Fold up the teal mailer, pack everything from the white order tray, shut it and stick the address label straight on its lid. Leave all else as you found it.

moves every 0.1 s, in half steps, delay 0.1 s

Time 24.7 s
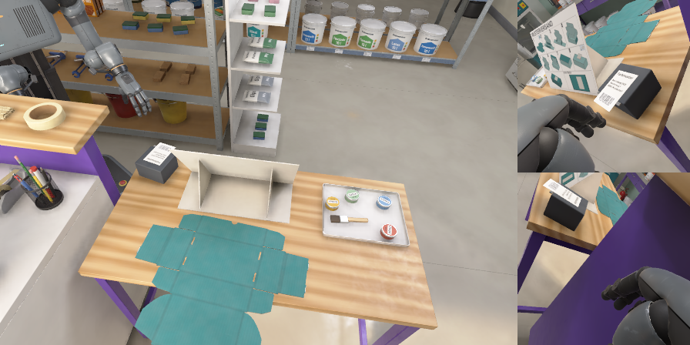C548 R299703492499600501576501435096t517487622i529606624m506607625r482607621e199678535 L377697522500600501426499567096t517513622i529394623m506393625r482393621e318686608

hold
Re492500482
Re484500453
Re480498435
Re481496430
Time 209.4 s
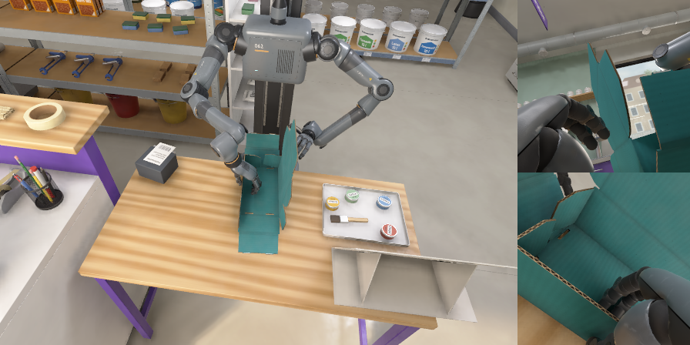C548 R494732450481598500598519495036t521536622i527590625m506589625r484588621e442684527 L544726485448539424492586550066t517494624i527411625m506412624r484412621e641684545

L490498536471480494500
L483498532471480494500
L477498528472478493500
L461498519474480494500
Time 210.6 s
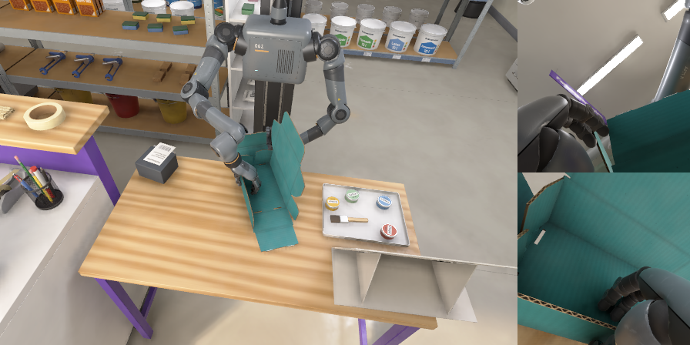C548 R493732450481598500598519495037t518534623i527588625m506588625r484588621e442683527 L518722496494482402496598483071t517497623i528408624m506411624r484410621e600717547

R504518505t505511496 L482498483
Lt500498500
hold
L499500490504502498500
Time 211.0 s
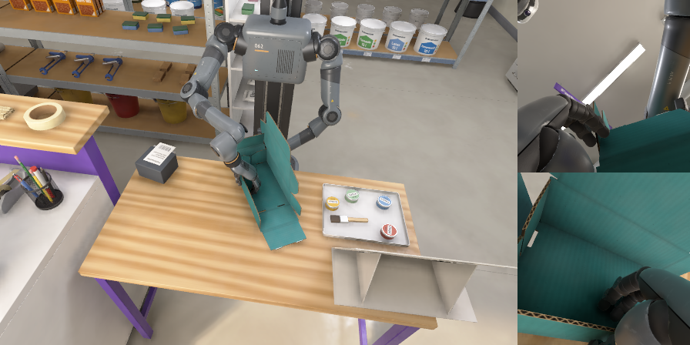C548 R494731450481598500598519494036t519536622i527589624m506587626r484588621e442684527 L512721494497477403498597477072t517498623i527411624m506409624r484410621e593718545

L497494485514502496500t499497500m500501501
L499488478524502498500m500501501
L499486474530502497500
L499486469531502495500t499497501m500503501
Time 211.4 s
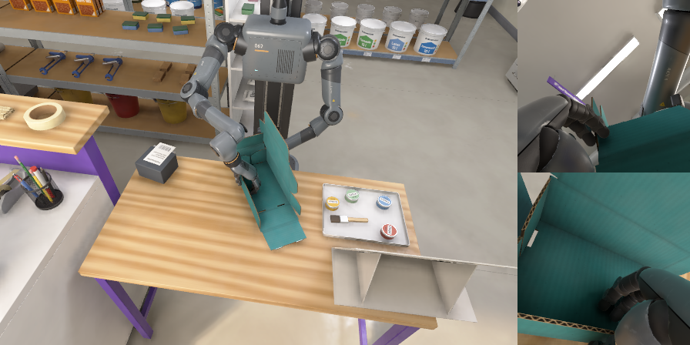C548 R494731450482598500598518494037t519535622i527589624m506587626r484588621e442684527 L512720493497486401498599486072t517497623i527411624m506408624r484410621e595717546

L499488467531502495500
L500490461534500497500t500500501i500501501m500505501
L500494456536500498500t501501500m500507501
L497496454536502498500m500509501
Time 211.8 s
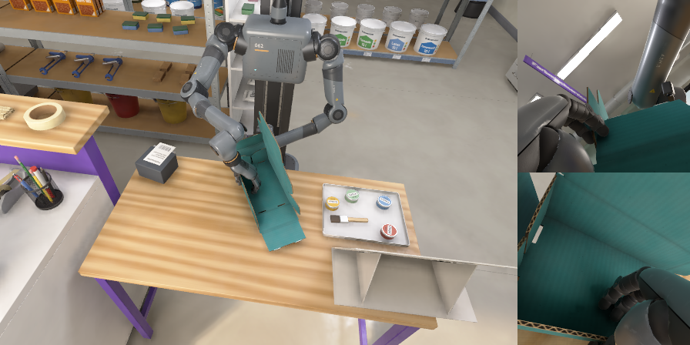C548 R494730449482598499598517493038t519534622i528590624m506588626r484588621e442683527 L512717490497506400500600506072t516495624i528408624m506404624r484410621e600717548

R502528508 L496498451537504496500i500504500m500511501e515496497
L498502448540504496500m500513501e514496496
L497506447542504495500i499506500m500515501
L495510446544504496500m500517501
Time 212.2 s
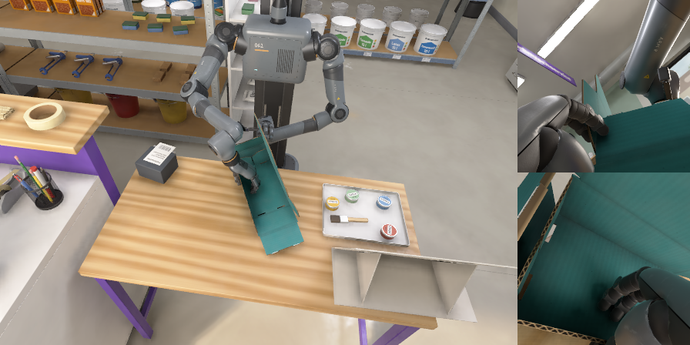C548 R493730449483599499598517492036t518535622i527588624m506588626r484588621e442683527 L512714486497524403499597524076t517496624i528406625m506402624r484410621e602717549

L493514445547506495500i499508501m500520501
L493520445548506494500i499509501m500522501
L491524444548508494500i499510501m500525501
L491530444550508495500i499512500m500528500
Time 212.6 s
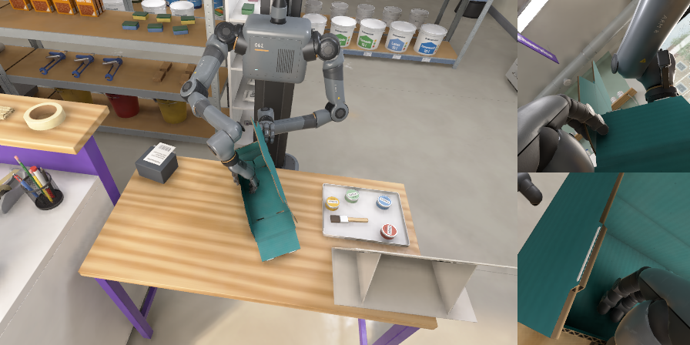C548 R492730449483599500598517493033t518534621i527583624m506586626r484588621e442683527 L513712482499542409499591542078t517496624i528405625m506399624r484410621e602718551

L490534446552508494500m500531500
L487538448555510493500i499510499m500535498
L484542453555512493500i500502499m500540498
L484548456555512493500i500496500m500543498e480502491
